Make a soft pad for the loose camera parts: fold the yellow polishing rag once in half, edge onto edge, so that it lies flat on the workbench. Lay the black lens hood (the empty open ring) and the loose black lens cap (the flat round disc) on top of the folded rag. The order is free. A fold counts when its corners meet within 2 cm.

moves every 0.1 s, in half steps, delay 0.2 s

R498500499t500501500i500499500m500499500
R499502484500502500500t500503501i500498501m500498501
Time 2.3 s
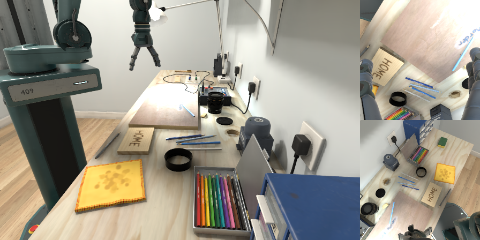C526 R464536462500600500576500565106t500437622i510562623m490562623e422448434

R503508460500506500500t500512504i500491503m500491503
R505516432500510500500t500504500i500496500m500496500
R507522410500512500500t500503499i500496499m500496499
R508524400500514500500t500506497i500493498m500493498
R509526397500514500500t500504500i500498500m500498500
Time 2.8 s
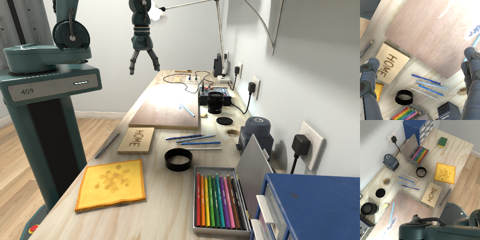C526 R465539448500600500580500560098t500444624i510556624m490556624e423448427

R509526397500514500500t500515502i500489502m500489502
R507526398499514498500t500502499i500496499m500496499
R507528398499514498500t500507499i500491499m500491499
R507528398498516501500t500504498i500493498m500493498
R507528398498516501500t500506499i500490499m500490499
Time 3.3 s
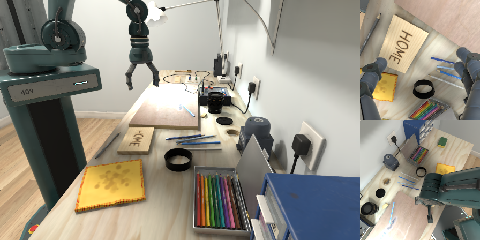C526 R467547420500600501588500548079t500453623i510546624m490546624e427449415

R508530400499514498500t500506500i500489500m500489500
R508530400499514498500t500507500i500488500m500488500
R506532400498514499500t500507500i500494500m500494500
R506532400498514499500t500507500i500489500m500489500
R508532400500516500500t500507500i500494500m500494500
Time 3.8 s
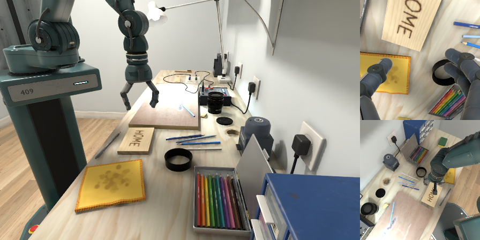C526 R469556392500600500594500535056t500462622i510532623m490532623e435453399

R505530407500514500500t500509500i500488500m500488500
R504526417498512499500t500512500i500495500m500495500
R503518439498510499500t500512500i500495500m500495500
R500510465t500506500i500495500m500495500
R499504484499502498500t500504500i500498500m500498500
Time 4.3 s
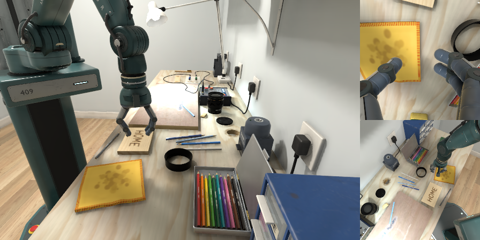C526 R471563369499600500597500524032t500476623i510522623m490522623e440461384

Rt500509497i500492498m500492498
Rt500502500i500499500m500499500
Rt500508497i500493498m500493498
Rt500498501i500501501m500501501
Rt500498501
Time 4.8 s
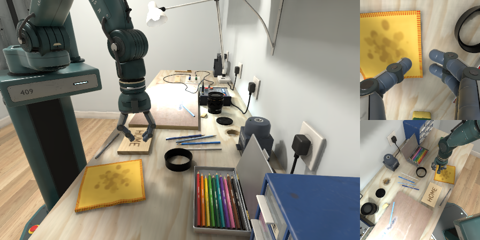C526 R472564366500600500597500523016t500485621i510515622m490515622e440461382

Ri500503501m500503501
R496498501
hold
R496498501
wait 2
R498524486499500502500
R500550473499500504500
R505570461499500504500
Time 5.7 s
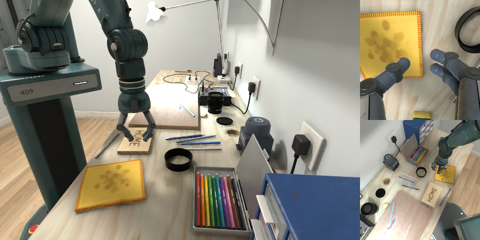C526 R471565366500600500597500523022t500481622i510518623m490518623e441463381

R504580457497500505500
R500572471497500505500
R498556486
R499538496
R498524499
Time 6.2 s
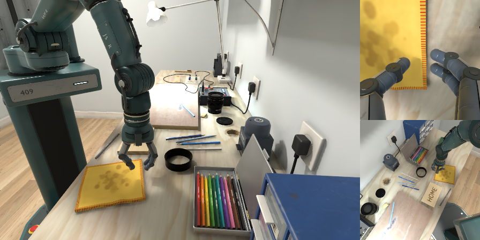C526 R472584357494600499597506523023t500481622i510518623m490518623e450478373

R498512501
hold
hold
R496502499t500502500i500499500m500499500
R491502498t500506498i500496499m500496499
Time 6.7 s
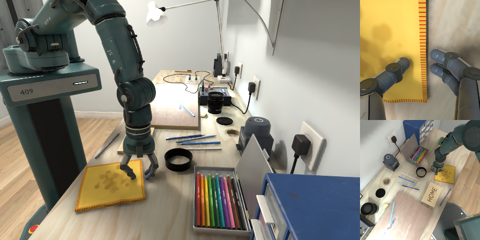C526 R472588357495600499597505523022t500481622i510518623m490518623e451481372

R489502499t500509497i500493498m500493498
R491502498t500508497
R491500498t500509497i500493498m500493498
R491500498t500508498i500494499m500494499
Ri500495499m500495499
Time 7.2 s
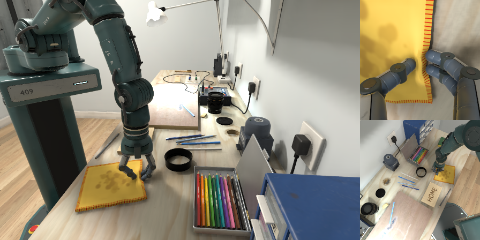C526 R471589357495600499597505523007t500490619i510511621m490511621e451481371

R496498501t500505499i500495499m500495499
Rt500505499i500495499m500495499
hold
Rt500505498i500495499m500495499
Rt500506497i500494498m500494498
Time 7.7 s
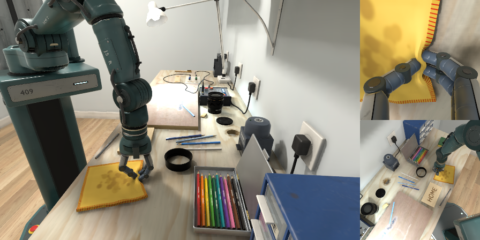C526 R470589357495600499597505523000t500494619i510508621m490508621e450481371

R496498499501500498500
R487486498503500489500m500494498
R480474496506500479500
R475468495507500475500
R475470495506500477500
R484482496502500487500
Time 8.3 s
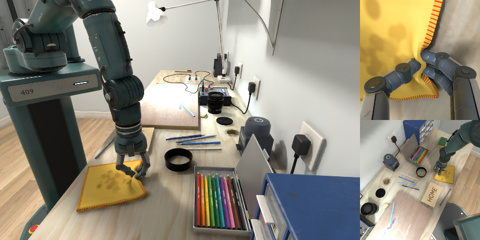C526 R468585356505600502597495523000t500494619i510507621m490508622e443475368

hold
hold
hold
hold
R484490494503500491500
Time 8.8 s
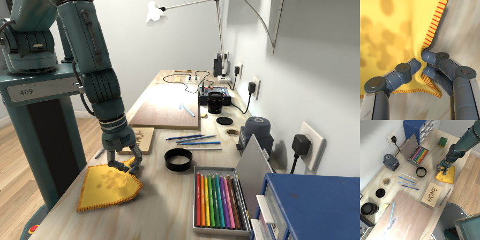C526 R466582356513599503596487523000t500494619i510508621m490508622e440473366

R470484490504500480500
R461484489505500475500
R460484491507500475500
R461482495508500472500t500506498
R454488493508500471500
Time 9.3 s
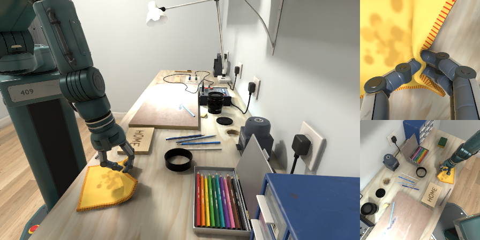C526 R460579354526596506594473522000t500494619i510508621m490508622e422472362

R445498489507500473500i500494498
R444512488506500479500t500506498
R451524490504500486500m500493497
R462530491t500506497i500493497
R471530492501500498500t500507497
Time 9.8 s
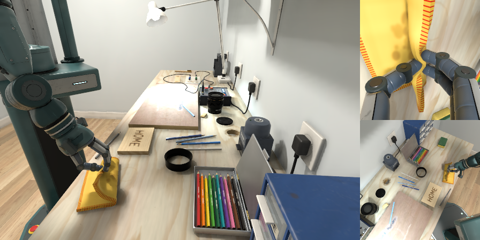C526 R447579351547588511585452520000t500495620i510508622m490508622e399479360

R480522496t500505498i500494498m500494498
Rt500500501i500497499m500497499
R496496501t500488503i500507501m500507501
R496492499
R485482498498500501500t500485502i500511501m500511501
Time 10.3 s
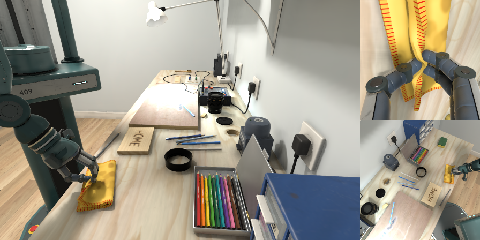C526 R442585350549586512584450519000t500495620i510508622m490508622e396483359

R475466499499500502500t500494500i500504500m500504500
R478450511498500513500t500493500i500507500m500507500
R492440528495498526500t500494500i500506500m500506500
R502442535493500531500t500492500i500509500m500509500
R506450534492500529500t500487500i500514500m500514500
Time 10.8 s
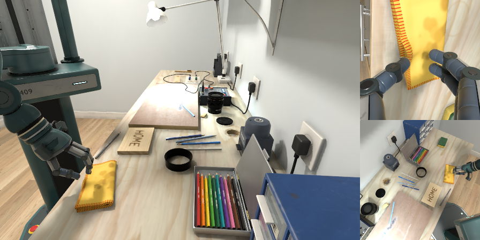C526 R437576351543590510588456520024t500480622i510518623m490518623e395470362

R505456532493500527500t500496500i500504500m500504500
R505462530495500525500t500494500i500507500m500507500
R504466528496500520500t500492500i500508500m500508500e543460539
R502478520496500514500e524478532
Re512494513
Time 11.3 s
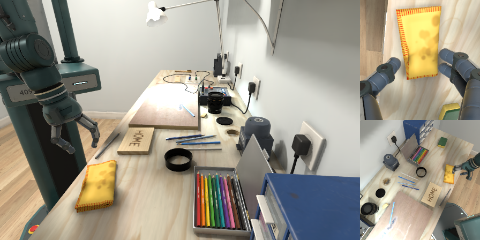C526 R439563359520598505595480522045t500470622i510529623m490529623e408454370

Ri500503500m500503500
hold
R498500501
hold
R502498506500502500500i500501500m500501500
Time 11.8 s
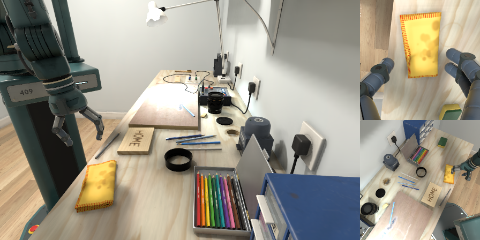C526 R439561361515599504596484522059t500462622i510536623m490536623e410453372

R516498518502508499500
R534500536503518497500t500498500i500503500m500503500e518502518
R555500559505528496500i500502500m500502500e528504529
R569500577507536494500t500497500i500503500m500503500e540506542
R581498589508542493500e548506550
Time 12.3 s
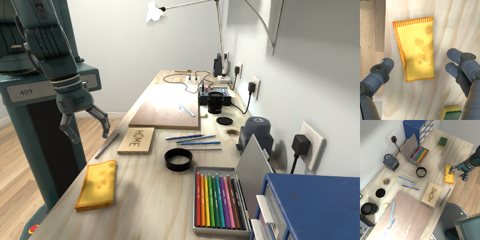C526 R444562366517599504598483512062t500462622i510538623m490538623e414454376

R586498591510544493500t500496500i500504500m500504500e558506556
R586498593512544492500
R586498593512544492500t500496500i500504500m500504500
R586498591512544492500
R586496591513544494500t500497500i500503500m500503500
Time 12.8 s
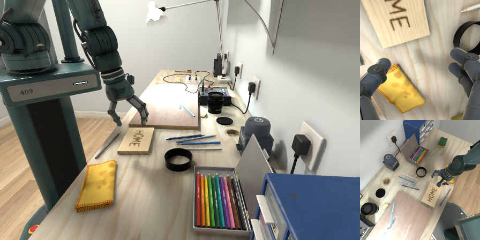C526 R468562390524597504594478472070t500457623i510542623m490542623e431455392

R586496591515544493500
R586498593514544492500t500497500i500504500m500504500
R586498593514544492500
R586498593515542493500t500496500i500504500m500504500
R588500591517542493500
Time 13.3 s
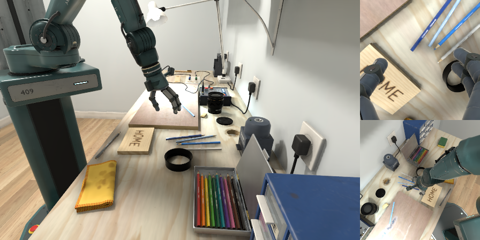C526 R493562415531595505572480433078t500454623i510546623m490546624e447459415

R590504584516542491500t500497500i500503500m500503500
R592512569514538492500
R594522555512530492500
R595532538510522493500
R593538524508516491500
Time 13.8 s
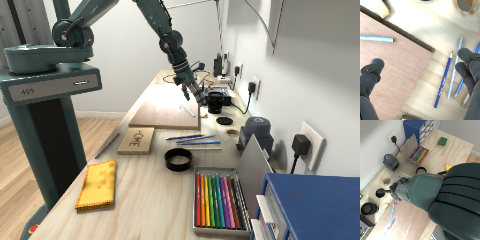C526 R518564437538592506541489409085t500450623i510549624m490549624e458472435

R589540517506512492500
R577536512505510494500
R552526507505508494500
R528514502
R510504499
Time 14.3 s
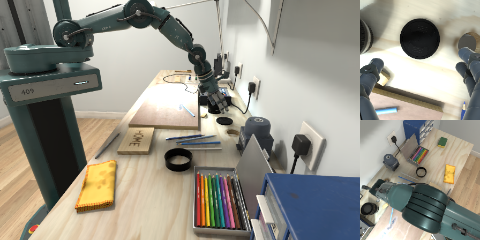C526 R542575443543590506527493404086t500450623i510550624m490550624e468495437

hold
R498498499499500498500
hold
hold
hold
